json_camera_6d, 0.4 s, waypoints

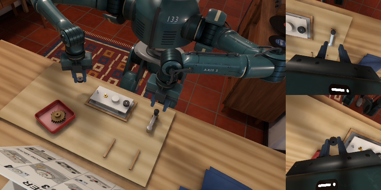R -258 -66 873, -11 63 77, 98 -8 20, 25. L 58 38 766, -11 63 77, 91 37 -17, 35. Base. Camera 737, 11 -63 -77
{"right": {"position": [-0.258, -0.066, 0.873], "rotation": [-0.194, -0.769, 0.609, 0.975, -0.084, 0.204], "gripper": 0.025}, "left": {"position": [0.058, 0.038, 0.766], "rotation": [0.392, -0.683, 0.617, 0.914, 0.368, -0.173], "gripper": 0.035}, "base": [0.000, 0.000, 0.000]}

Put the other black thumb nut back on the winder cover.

{"right": {"position": [-0.220, -0.056, 0.856], "rotation": [-0.196, -0.770, 0.607, 0.975, -0.086, 0.205], "gripper": 0.000}, "left": {"position": [0.059, 0.038, 0.766], "rotation": [0.392, -0.683, 0.617, 0.914, 0.368, -0.173], "gripper": 0.035}, "base": [0.000, 0.000, 0.000]}
